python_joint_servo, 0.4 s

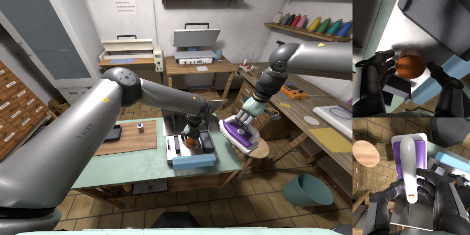R joints 131 50 -131 105 -76 22 18, 516 -341 278, 0 0 -100, -51 86 0, 22, tips 0 -22 145, 23 18 146, 0 18 146, -23 18 146. L joints 102 -12 -126 74 -56 21 -146, 524 -94 98, 0 0 -100, -82 -57 0, 71, tips 0 45 145, 23 -43 147, 0 -43 147, -23 -42 147. Torso joints 758. Base. Camera 138 -5 706, 70 0 -71, -1 -100 0
right.servo_j([2.291, 0.866, -2.293, 1.829, -1.323, 0.390, 0.312])
right.gripper.move(0.022)
right.move_thumb(0.000, -0.022, 0.145)
right.move_index(0.023, 0.018, 0.146)
right.move_middle(0.000, 0.018, 0.146)
right.move_ring(-0.023, 0.018, 0.146)
left.servo_j([1.778, -0.215, -2.195, 1.290, -0.971, 0.368, -2.549])
left.gripper.move(0.071)
left.move_thumb(0.000, 0.045, 0.145)
left.move_index(0.023, -0.043, 0.147)
left.move_middle(0.000, -0.043, 0.147)
left.move_ring(-0.023, -0.042, 0.147)
torso.move(0.758)
base.move(0.000, 0.000, 0.000)

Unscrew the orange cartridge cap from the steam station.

right.servo_j([2.297, 0.866, -2.291, 1.830, -1.329, 0.394, 0.312])
right.gripper.move(0.007)
right.move_thumb(0.000, 0.008, 0.131)
right.move_index(0.023, 0.000, 0.138)
right.move_middle(0.000, 0.000, 0.138)
right.move_ring(-0.023, 0.001, 0.139)
left.servo_j([1.776, -0.213, -2.202, 1.294, -0.958, 0.365, -2.570])
left.gripper.move(0.069)
left.move_thumb(0.000, 0.043, 0.145)
left.move_index(0.023, -0.042, 0.147)
left.move_middle(0.000, -0.042, 0.147)
left.move_ring(-0.023, -0.041, 0.147)
